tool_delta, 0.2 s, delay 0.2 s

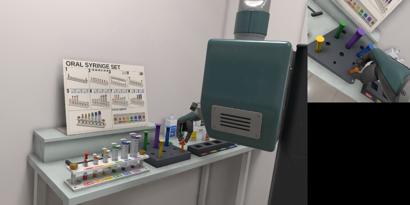R 165 317 1115, -1 100 0, -74 -1 68, 9, tips 15 33 125, 24 58 126, 6 56 126, -10 40 66, -21 39 59. Base. Camera 411, 1 15 99, 100 -10 0

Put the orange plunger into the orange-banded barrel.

R500500477500500500491t501514496i499492497m500497498r500500497l500500497 B500500500
